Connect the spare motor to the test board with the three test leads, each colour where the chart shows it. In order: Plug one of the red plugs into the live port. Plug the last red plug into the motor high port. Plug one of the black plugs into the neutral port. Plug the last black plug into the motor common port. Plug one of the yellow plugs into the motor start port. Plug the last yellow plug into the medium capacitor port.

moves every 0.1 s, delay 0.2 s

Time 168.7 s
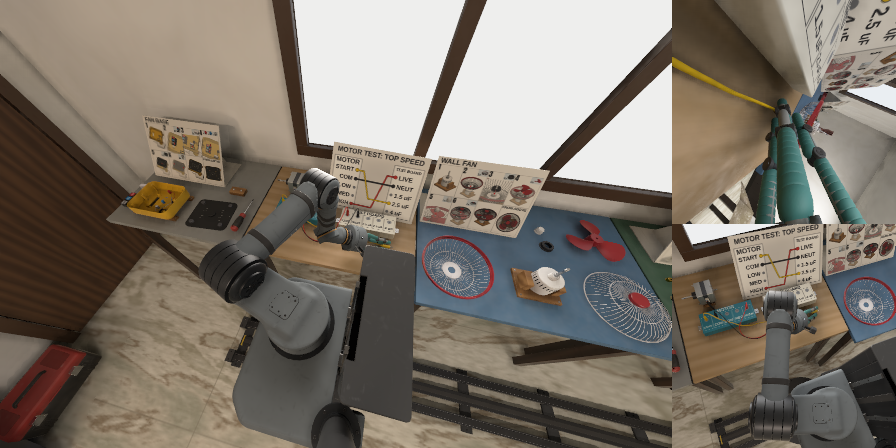C554 R551708373582555516511458590025e488609358 E423554

R499500501500504500500
R499500501500508500500
R500500502500511500500
R501499501500512500500
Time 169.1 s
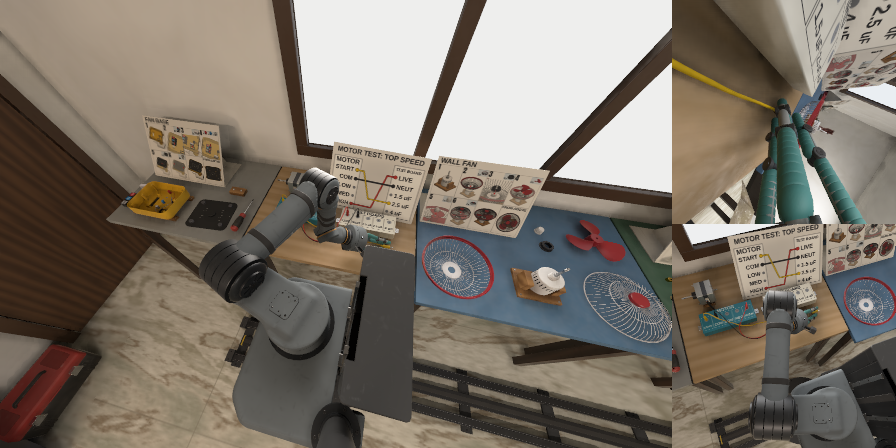C554 R551708373583554514513458590025e487609359 E423554

R500500501500511500500
R499502500500511500500
R500503500500509500500
R500504501499506500500
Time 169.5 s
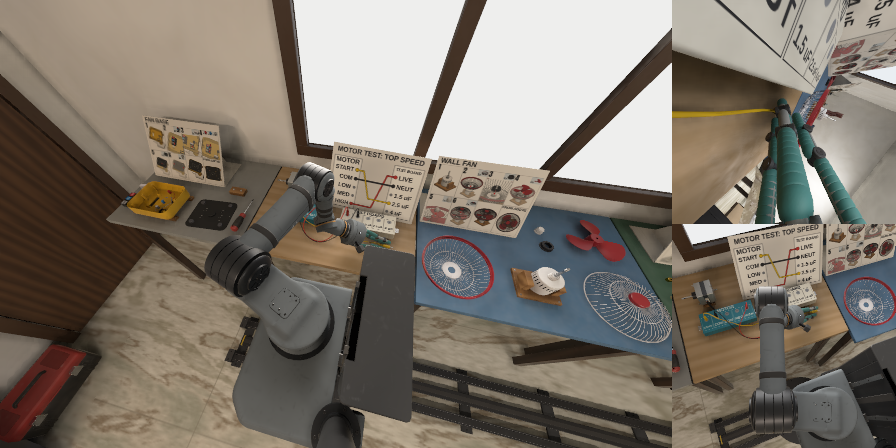C554 R551708373584554500527458586025e484609365 E423554

R500505501500503501500
R500506500500501501500
R500506500500500501490
R500506500500499501490
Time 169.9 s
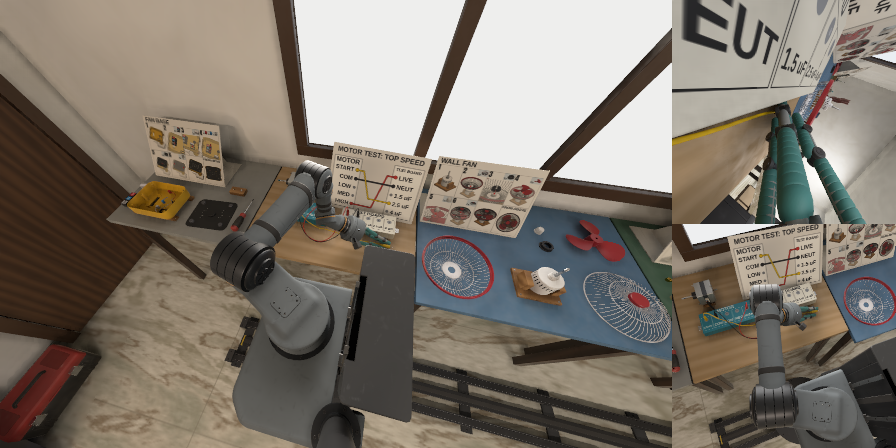C554 R551708374584554491536457583025e483611370 E423554

R500506501500499502490
R501505503500499501482
R501504503500499501500
hold
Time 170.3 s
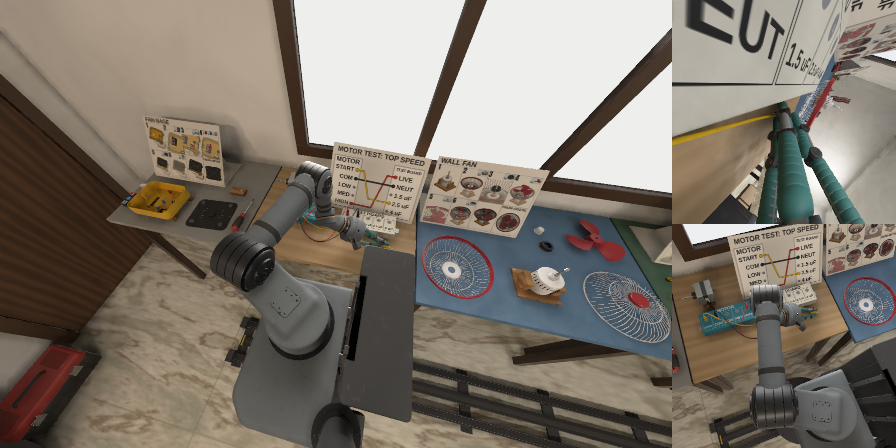C554 R551708373584554491536458583016e483611370 E423554

hold
hold
hold
hold
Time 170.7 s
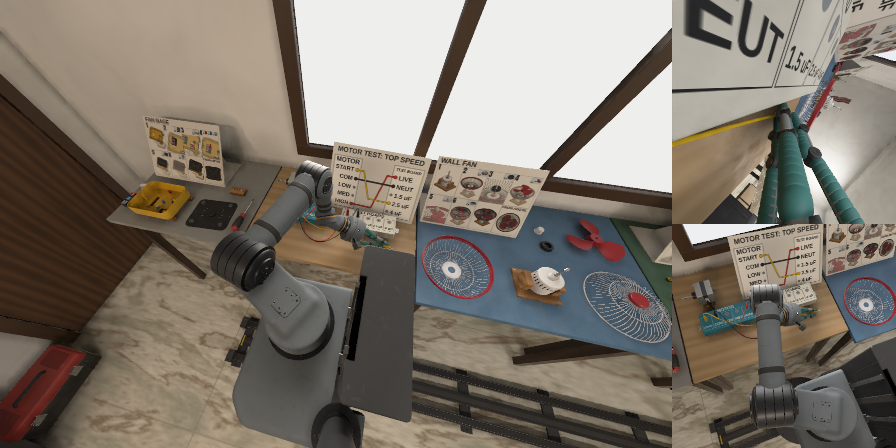C554 R551709373584554491537458583015e483611370 E423554

R500500502501499502500
R500496502501499504500
R500491501501500506500
R499487500501501507500
R499487500501501508500
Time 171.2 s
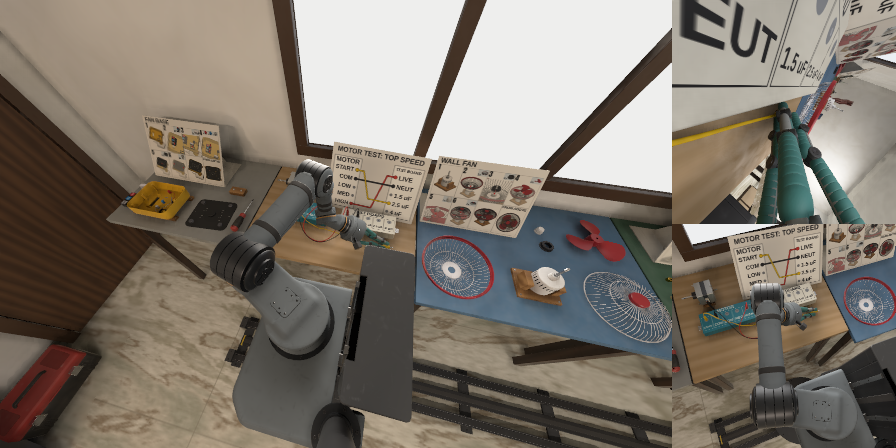C554 R550708373582556492537458583014e484609368 E423554

R499488501502501508500
R499490501502501508500
R499491501502501509500
R498491501501501509500
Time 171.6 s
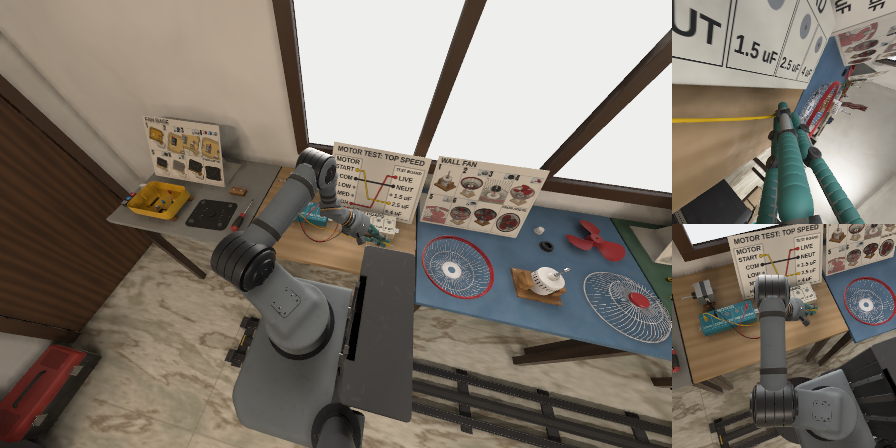C554 R550702374574566493543461581014e487595366 E423554

R497491502501501509500
R497493503502501509500
R497494502502501509500
R497496502502501508500
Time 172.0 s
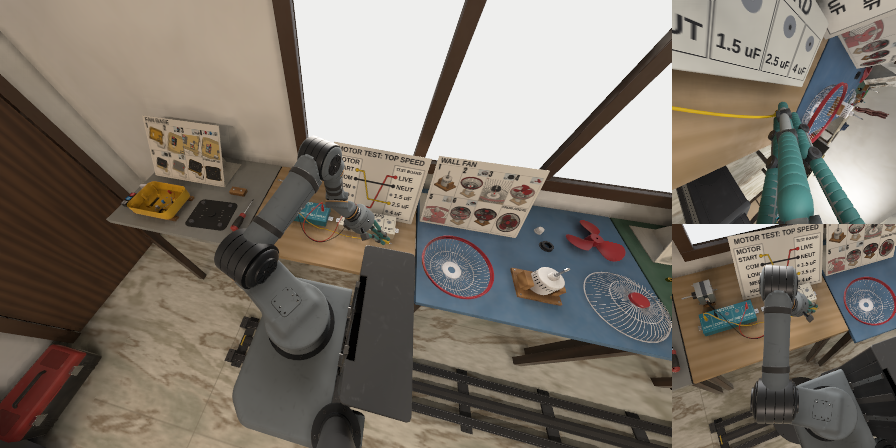C554 R549698375565576493549465580014e490585363 E423554

R498497502501501506500
R499499501
hold
hold
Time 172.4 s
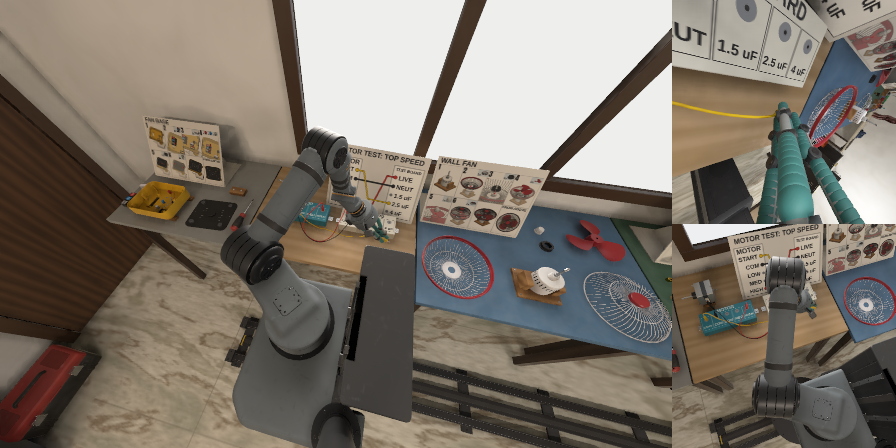C554 R548696375557582494553469579014e493581363 E423554

R500500500
hold
R500498501501500502500
R500495502502500505500
R500493503503501508500
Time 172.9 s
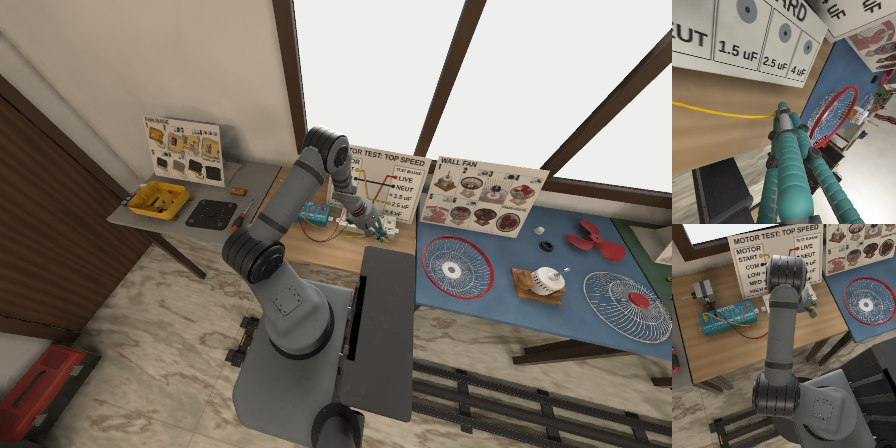C554 R547696375556582494554469579014e493580362 E423554

R499492505504502509500
R499493506504502510500
R500493507504502511500
R501493506504502511500
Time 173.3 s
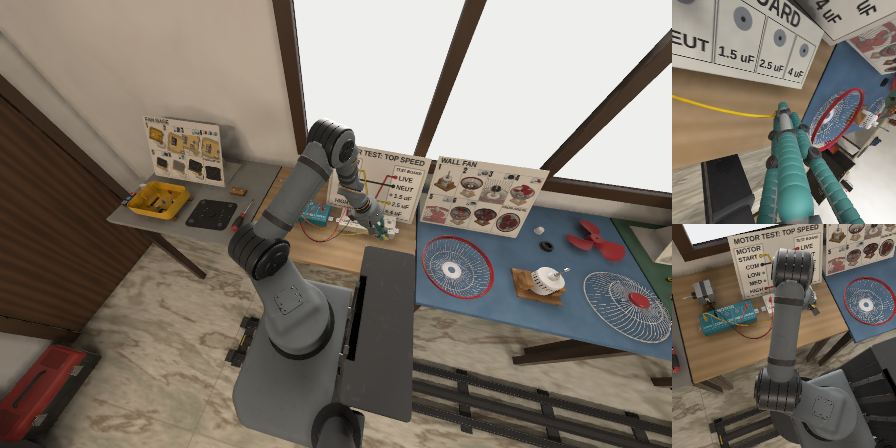C554 R547694377548588497558471577014e497575361 E423554

R501494506504502511500
R500494507504502511500
R500495507504502511500
R500497506504501511500
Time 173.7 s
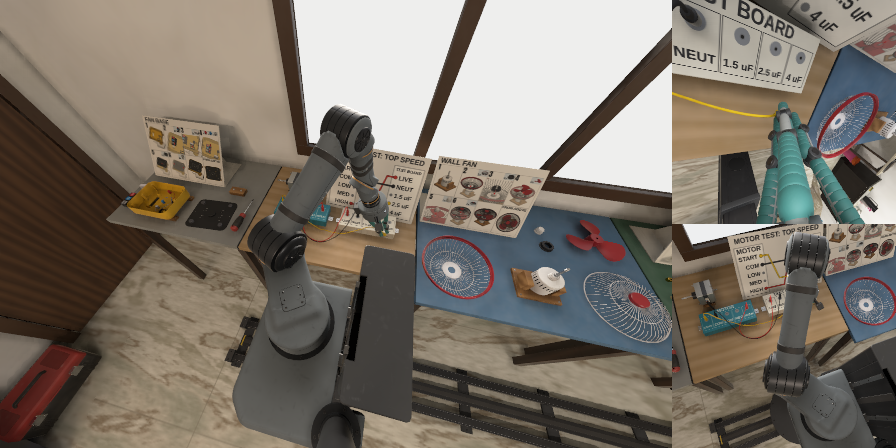C554 R547690380533595501565477573014e509566361 E423554

R501498506504501511500
R501499505504502511500
R501500504504502510500
R501500502504501510500
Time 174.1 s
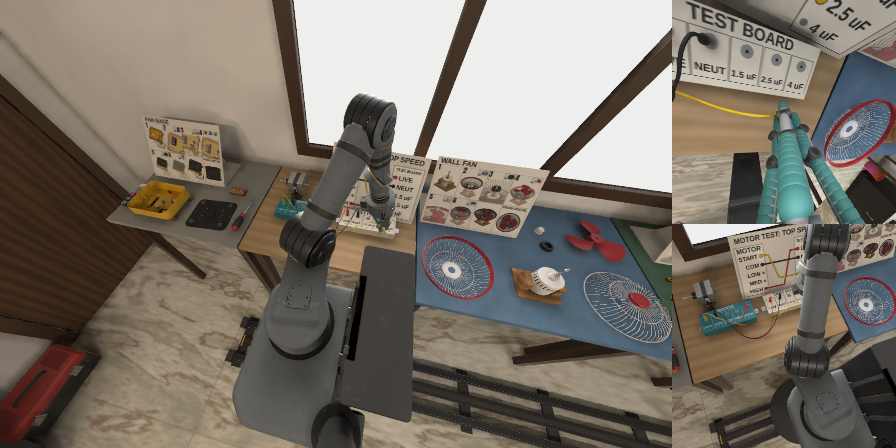C554 R548688383519598505569483570014e522561360 E423554

R499499503504501510500
R498499505505501511500
R500498508505502511500
R501498509505502511500
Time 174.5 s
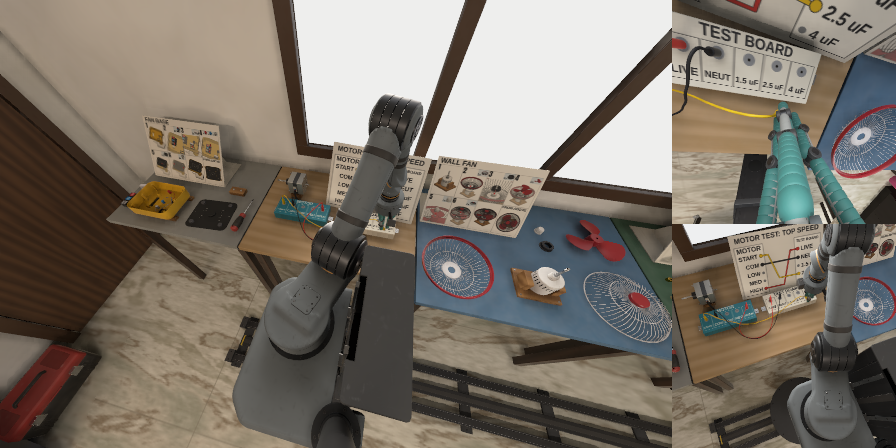C554 R548688385505599510573489567014e531561356 E423554

R501498509505502511500
R501498509505502511500
R501499510504502511500
R500499510504501510500
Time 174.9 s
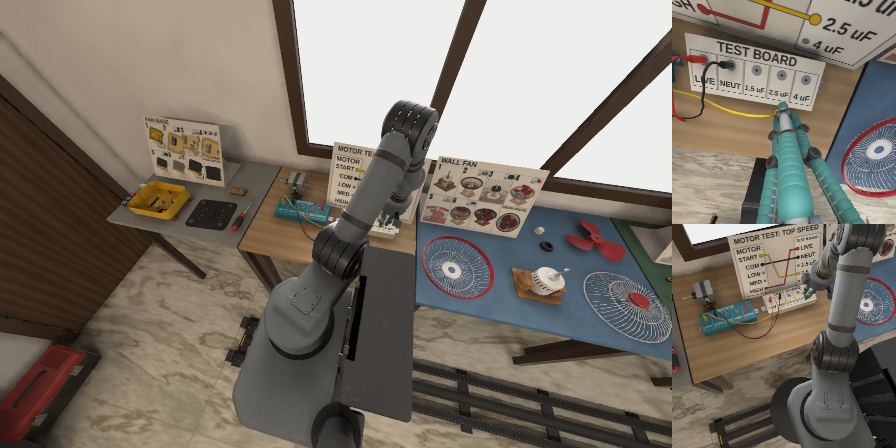C554 R548687389490598517576497565014e538564354 E423554

R500499509505502510500
R501499509505502510500
R502500510505502511500
R502501512504502511500
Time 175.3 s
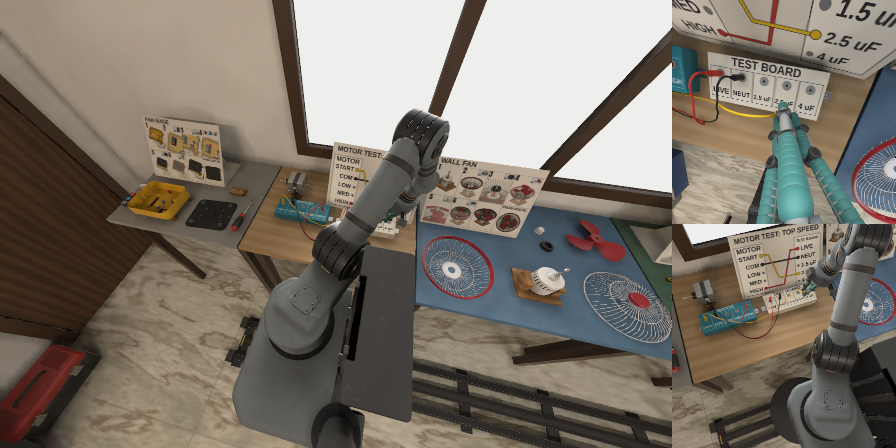C554 R548686392477595522577504563014e543567353 E423554

R501503513504502510500
R501505511504502509500e511521501
R502506509504502508500
R502508507503502507500
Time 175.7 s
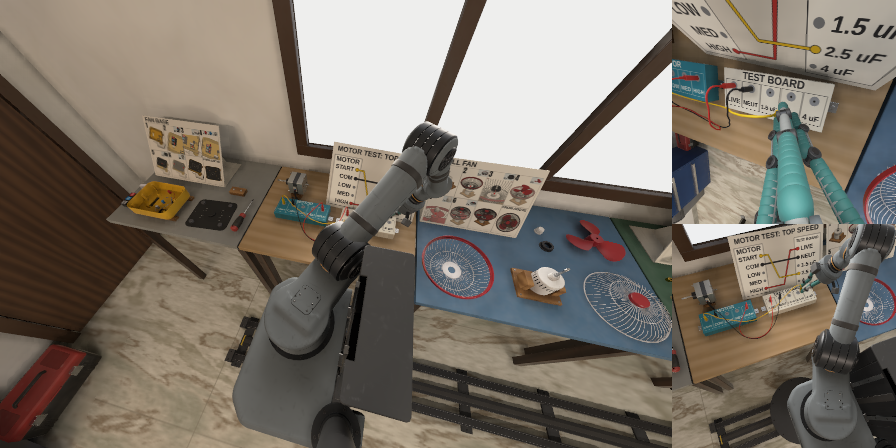C554 R549687398462588529578514561014e551577353 E423554

R502510505502501504500
R501510503e500511503
hold
hold
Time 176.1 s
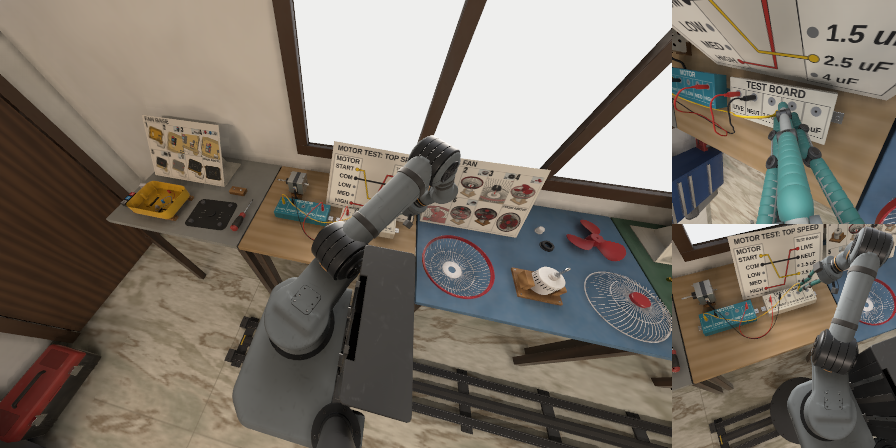C554 R549690400455583532577519561014e554584354 E423554

hold
hold
hold
R501503500
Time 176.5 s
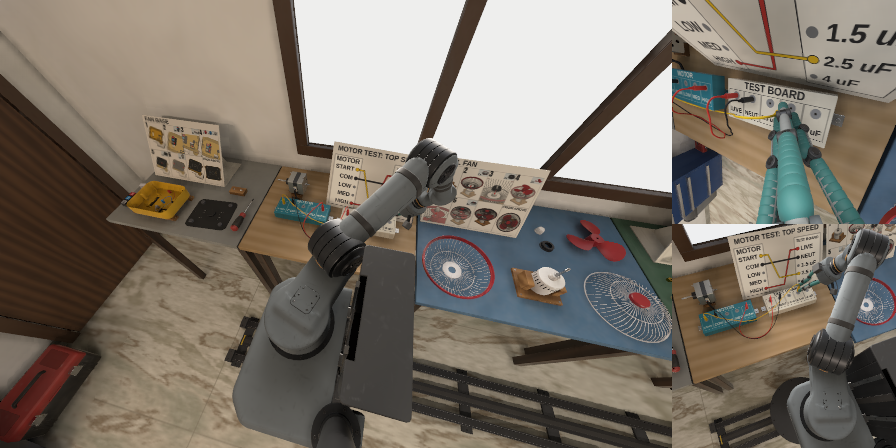C554 R550691401455583533578518561014e553584354 E423554

R502505499
R502504499
R501502500e496503501
R500502500
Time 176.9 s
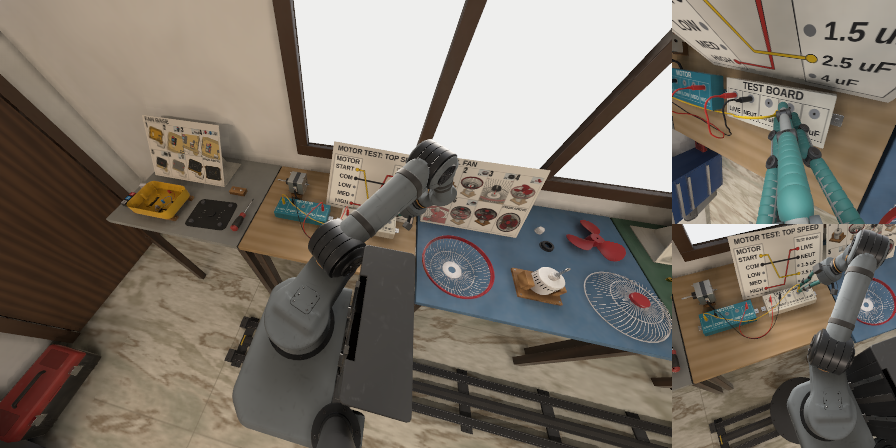C554 R550692400455583532577518561014e554585354 E423554

R499503500500500499500
R500503500
R501503500e497505501
hold
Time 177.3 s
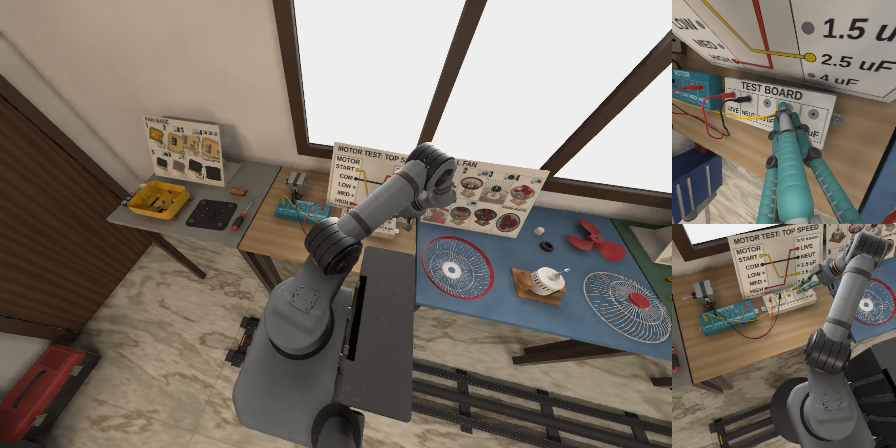C554 R550694400455583533578518560014e553587355 E423554

R500502501
hold
hold
R500502501
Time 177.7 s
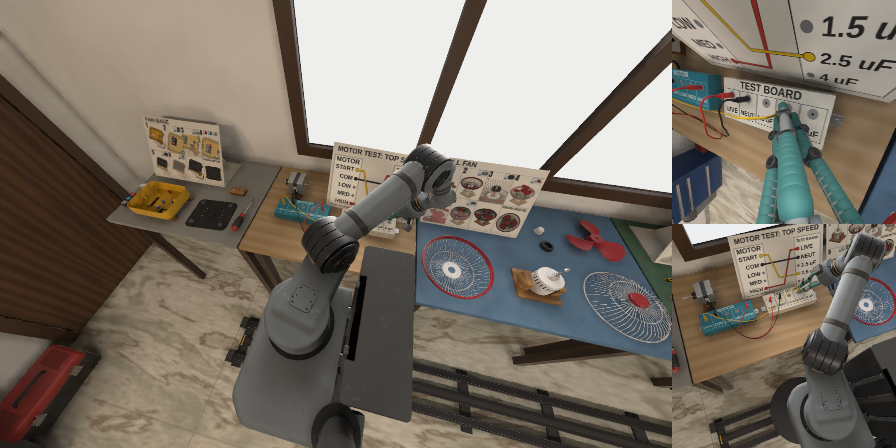C554 R550694400455583533578518561014e553588355 E423554

R500503502
R500504502
R500505501e496507501
R500507501
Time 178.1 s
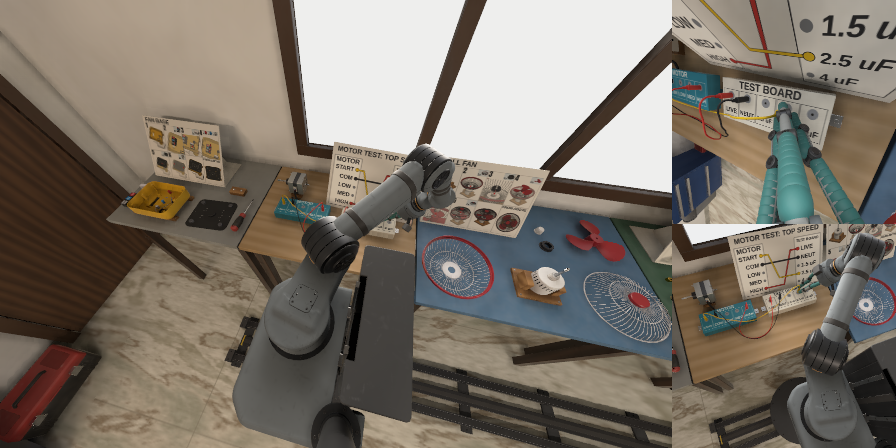C554 R550695401455583532577518561014e553589355 E423554

R500508501
R500508501
R500507501e496506501
R500506501
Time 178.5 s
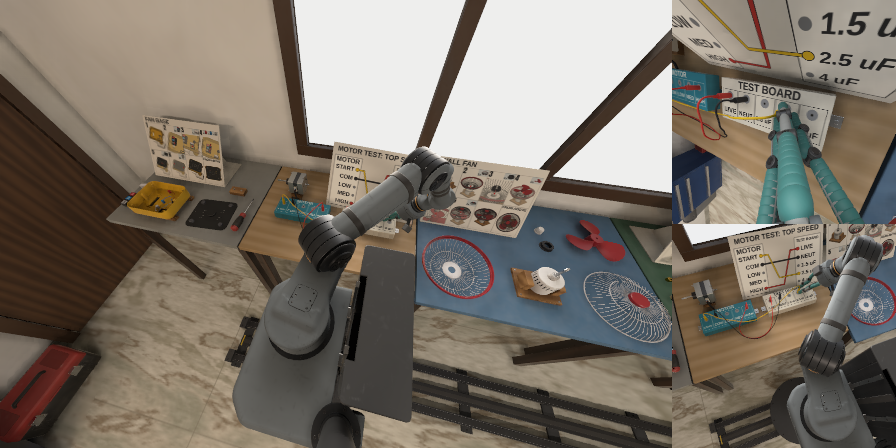C554 R550696401455583533578518561014e552591355 E423554

hold
R500507502
hold
hold
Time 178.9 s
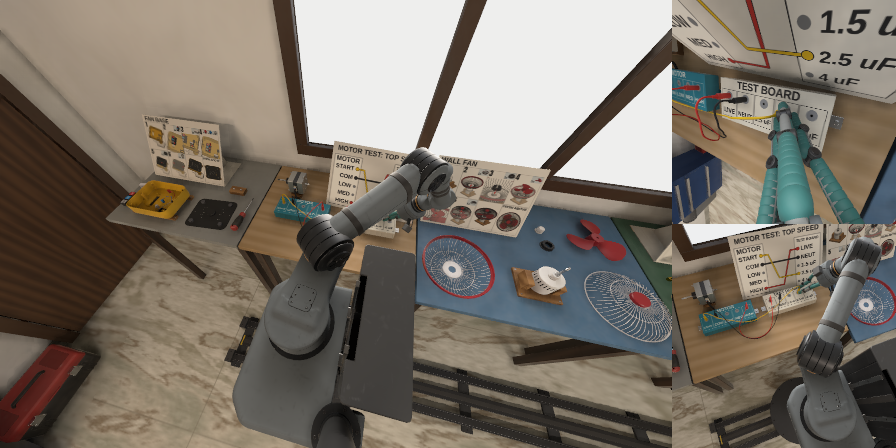C554 R550695401455583533577518561014e552591355 E423554

R500505501
R500504501
R500503500
R500502500
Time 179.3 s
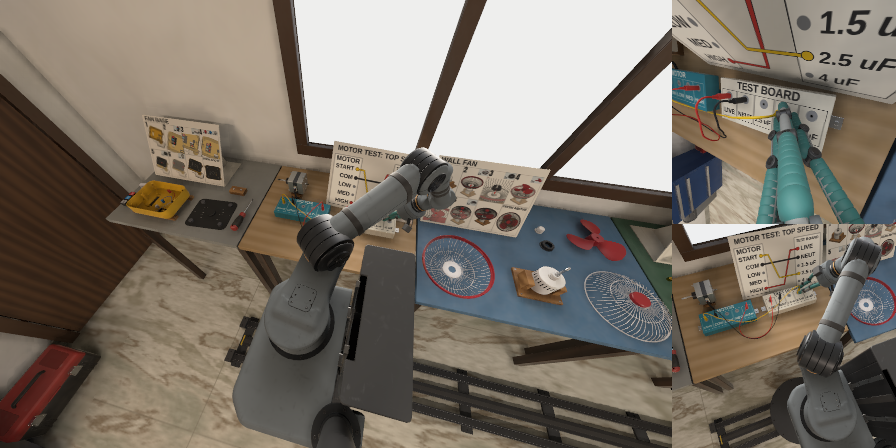C554 R550695401455583533577518561014e551591355 E423554

R500501500
R500500500
hold
hold
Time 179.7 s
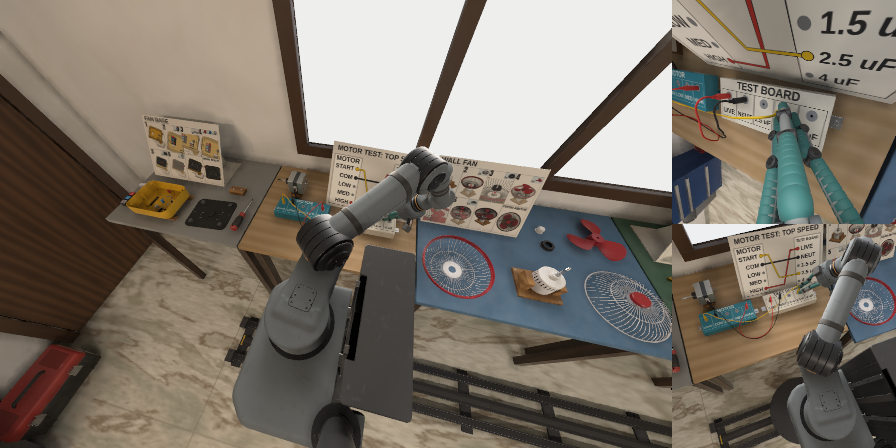C554 R550695400455583533578518561014e551590355 E423554

R500499500500500500515
R500499500500500500507
hold
hold
R500499500500500500504
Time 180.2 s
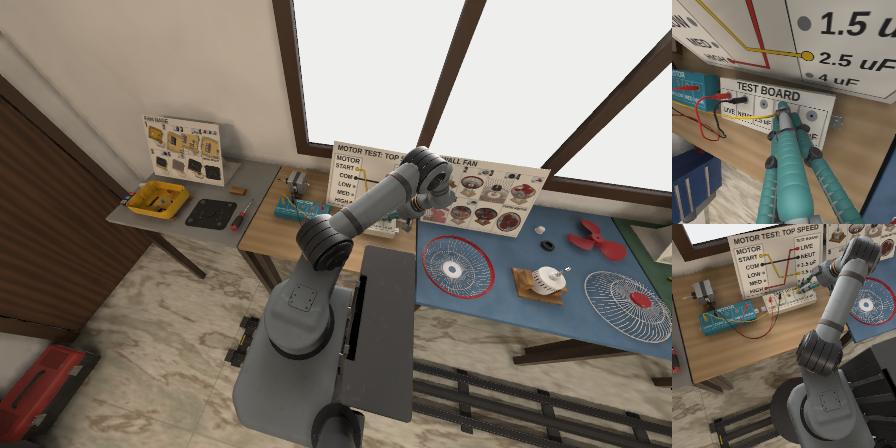C554 R550695400455583533578518560022e551590355 E423554

R501496498
R504491496500500500511
R507485495
R508480494
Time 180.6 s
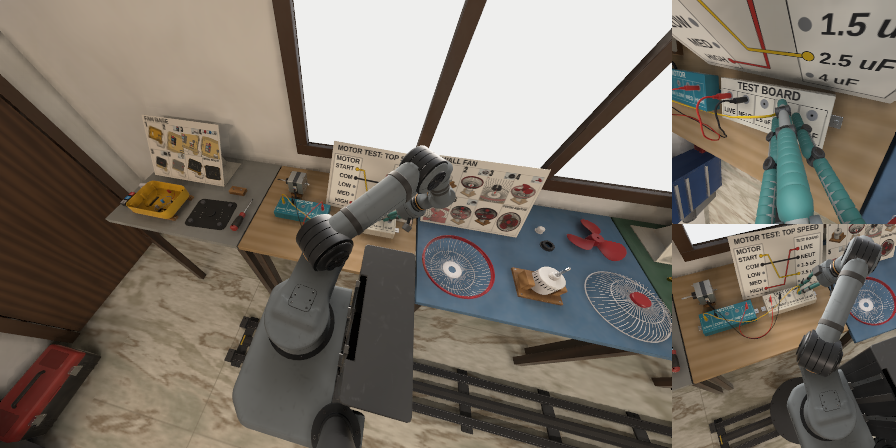C554 R551694400455583533578518560027e551588354 E423554

R509476492e498488492
R509481493
R504491497
hold
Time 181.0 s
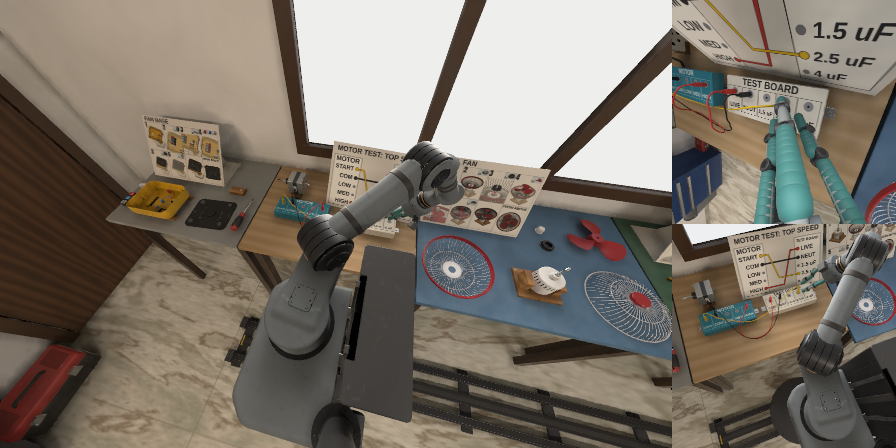C554 R554686397456583533578518560033e550584351 E423554

hold
hold
R499493497499500499500
R499484495498501497500
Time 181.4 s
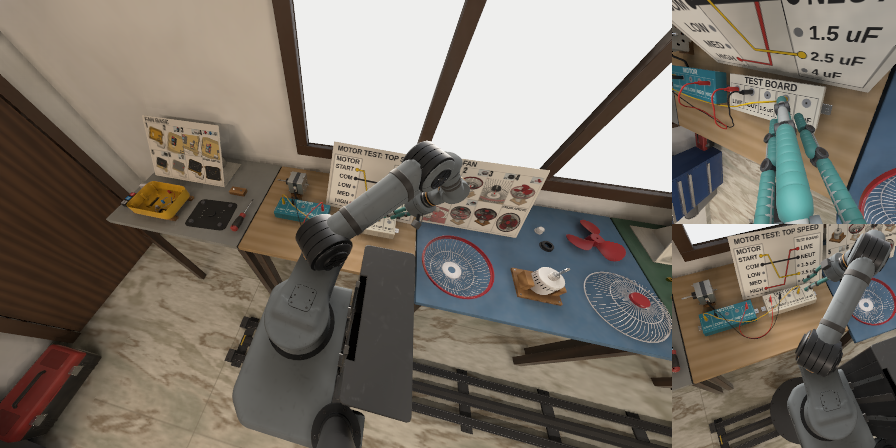C554 R555684397455583533578518560033e550584351 E423554

R497476491496501496500
R495471487495501495540
R496471486494502494540
R495473486494502494540
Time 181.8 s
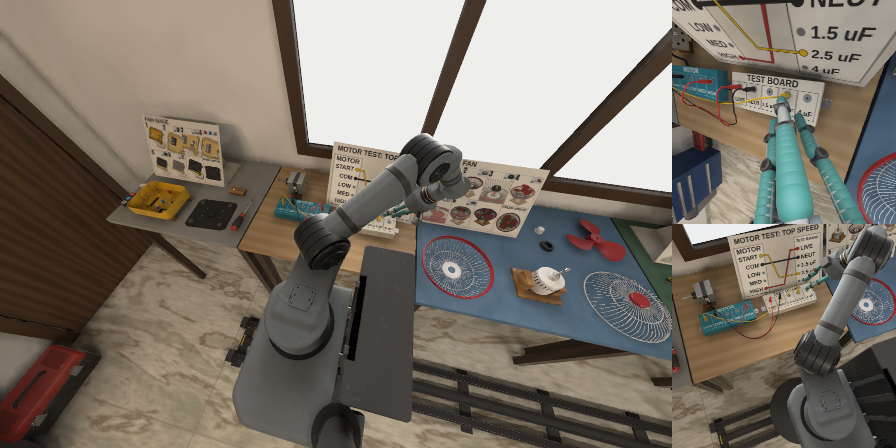C554 R554678394459586531579517559033e546577349 E423554

R492476485494502495540
R489477484493502495540
R485479484493501494540
R481481484493501494540
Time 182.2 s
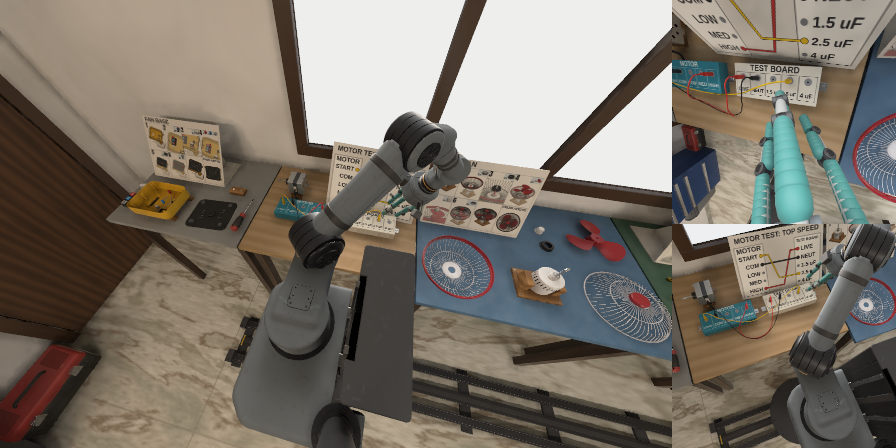C554 R552666388468591525582513555056e535564346 E423554

R477483485493502494540
R474483485493502494540
R472484484493502494536
R472485483493502494500
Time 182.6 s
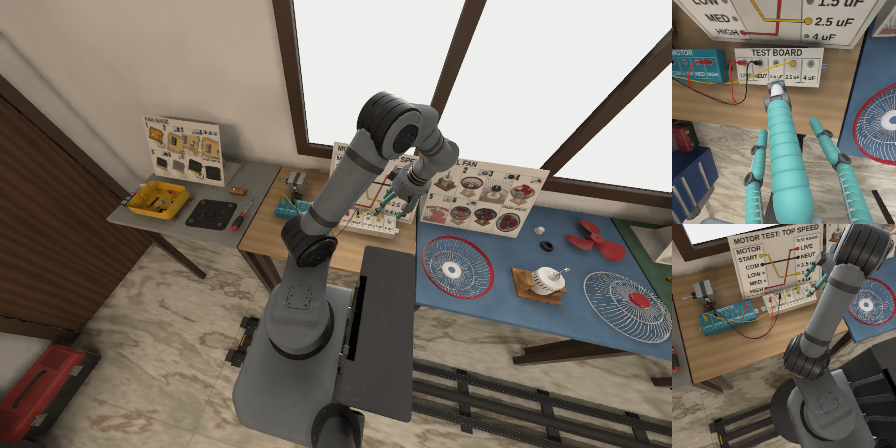C554 R544658381478596517585510551092e520553343 E423554

R476490486494501495500
R482495490496500497500
R491498494497500499500
R497500498
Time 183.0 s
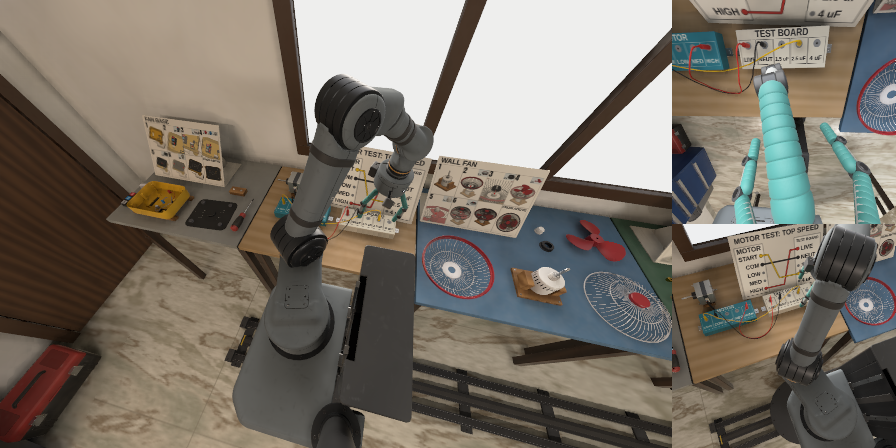C554 R533651375488599510588506548127e504546338 E423554

hold
hold
hold
hold
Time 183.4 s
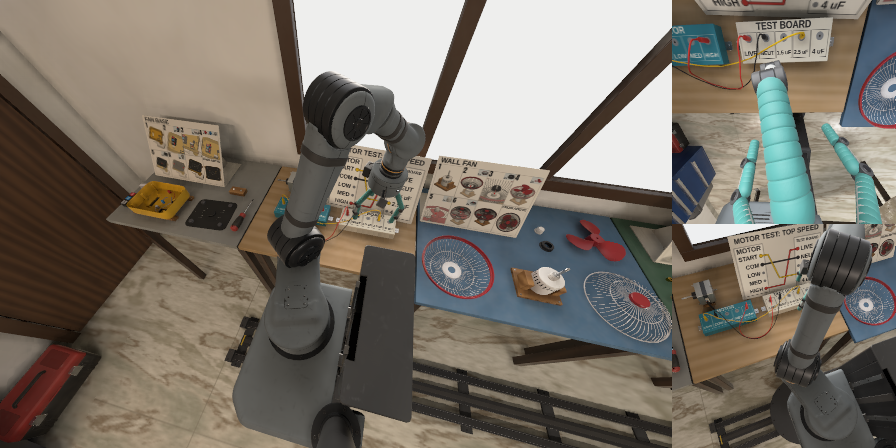C554 R531651373489599508588506548128e500545338 E423554

hold
hold
hold
hold
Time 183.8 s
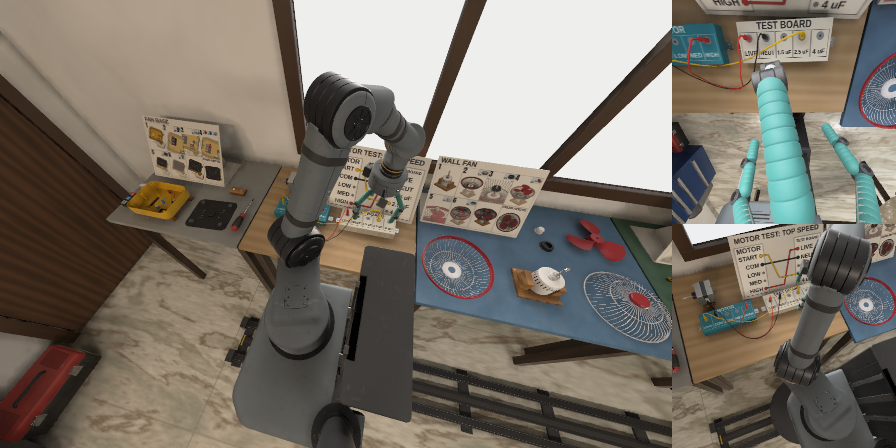C554 R531651373489599507588506548128e501545338 E423554

hold
hold
hold
hold
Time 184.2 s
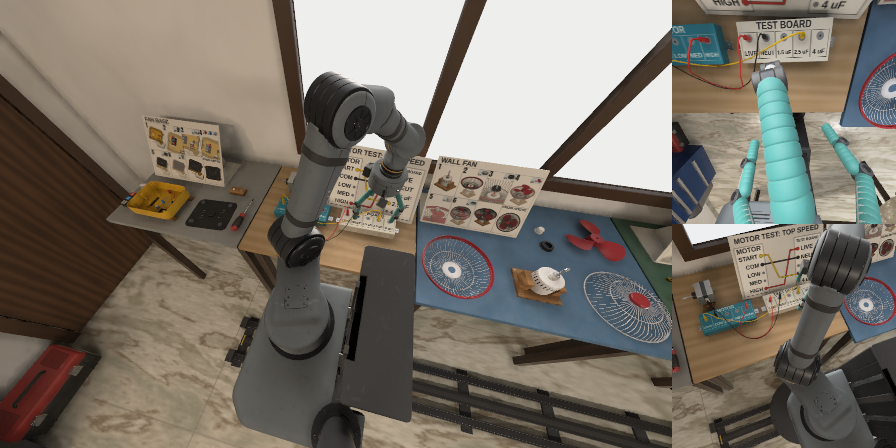C554 R531651373489599507588506548128e501545338 E423554

done
